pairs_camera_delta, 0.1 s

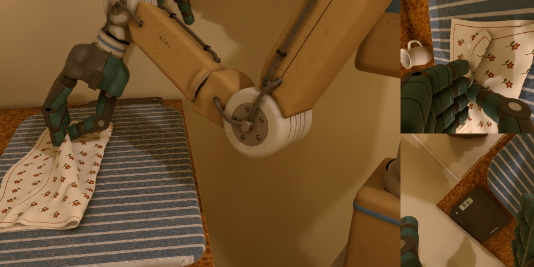R -90 -274 1066, 2 89 46, -62 37 -69, 156, tips 0 -96 181, 43 93 184, 14 93 184, -14 93 184, -43 93 184. L -260 -14 847, -52 78 34, 84 42 34, 0, tips 0 13 181, 43 -7 184, 14 -7 184, -14 -7 184, -43 -7 184. Camera 515, -1 -89 -46

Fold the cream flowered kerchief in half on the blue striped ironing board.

R: position x=+0 y=+0 z=+0 | L: position x=-3 y=-1 z=-1 rotation rx=+0.0 ry=+0.0 rz=+0.0 thumb thumb_x=+0 thumb_y=-19 thumb_z=-10 index index_x=+0 index_y=+7 index_z=-4 middle middle_x=+0 middle_y=+7 middle_z=-4 ring ring_x=+0 ring_y=+7 ring_z=-4 little little_x=+0 little_y=+7 little_z=-4
